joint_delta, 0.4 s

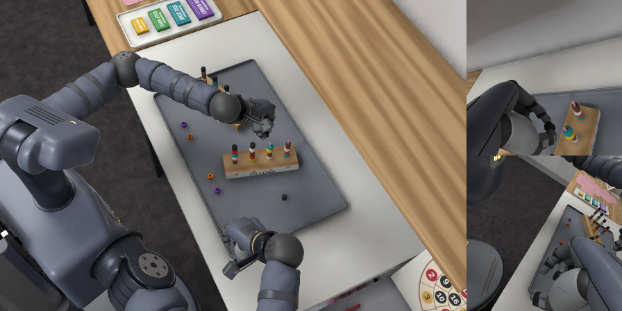R joints 48 102 -39 135 136 -67 -42, 275 -260 198, -18 8 -98, 25 97 4, 13, tips 15 27 124, 15 67 125, 6 43 74, -10 40 66, -22 39 60. L joints 81 10 -77 92 43 -91 90, 584 -62 153, 6 -18 -98, -98 -18 -3, 3, tips 15 -33 124, 16 -58 125, 7 -45 63, -10 -43 56, -22 -42 51. Torso joints 628. Camera -8 -575 1301, 35 38 -85, 73 -68 -1

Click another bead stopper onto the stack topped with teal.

R500501499500500502499500t500500500i500500500m500500500r500500500l500500500 L500486499488495502502497t501489497i502511496m500501501r500500500l500500500
